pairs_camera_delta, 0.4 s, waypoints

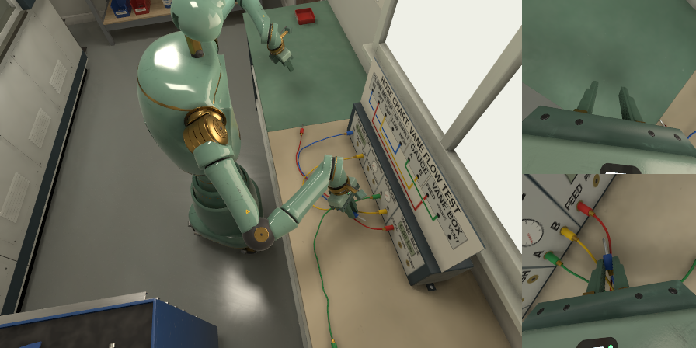R 310 130 982, 47 70 53, -59 70 -40, 14. L 120 -482 1299, 42 28 86, 54 68 -49, 38. Base. Camera 1813, -8 -54 -84

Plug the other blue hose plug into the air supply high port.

R: position x=+7 y=-62 z=+39 rotation rx=-1.9 ry=-14.5 rz=-22.2 grip=-14 | L: position x=+0 y=+0 z=+0 | base forward=+0 left=+0 turn_left=+0.0
